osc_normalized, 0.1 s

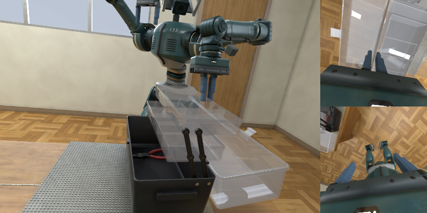R 289 12 505, 0 0 -100, 0 -100 0, 110. L 491 488 264, 13 16 -98, 78 -63 0, 12. Camera 1053 739 401, -76 -58 -29, -63 77 11

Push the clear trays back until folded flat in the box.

[0.000, 0.000, 0.000, 0.000, 0.000, 0.000, -1.00, 0.002, -0.003, 0.001, 0.000, 0.000, 0.000, 0.78]
